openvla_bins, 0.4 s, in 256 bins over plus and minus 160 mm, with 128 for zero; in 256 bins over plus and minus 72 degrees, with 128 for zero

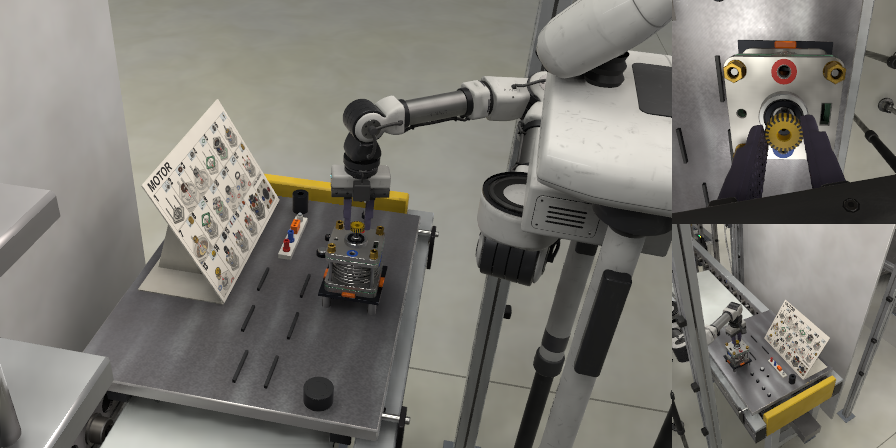R 43 -2 1413, -4 83 56, 100 1 6, 29. Base. Camera 965, 3 -83 -56

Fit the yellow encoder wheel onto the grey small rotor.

126 139 135 128 128 128 0 128 128 128
